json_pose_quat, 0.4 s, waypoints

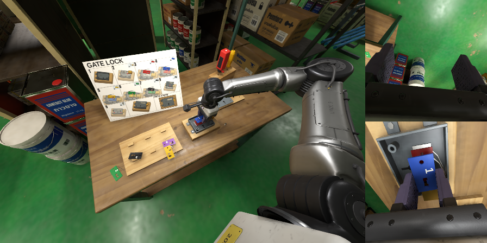R 412 -343 73, 3 8 -100, 98 -22 1, 31. L 46 519 444, 0 0 -100, 0 100 0, 94. Base. Head -39 58. Camera 213 -44 580, 41 -34 -85, -64 -77 0
{"right": {"position": [0.412, -0.343, 0.073], "rotation": [0.022, -0.779, -0.625, -0.035], "gripper": 0.031}, "left": {"position": [0.046, 0.519, 0.444], "rotation": [0.000, 0.000, 1.000, 0.000], "gripper": 0.094}, "base": [0.000, 0.000, 0.000], "head": [-0.689, 1.014]}

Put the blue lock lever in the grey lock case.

{"right": {"position": [0.412, -0.342, 0.066], "rotation": [-0.007, -0.778, -0.626, -0.050], "gripper": 0.018}}
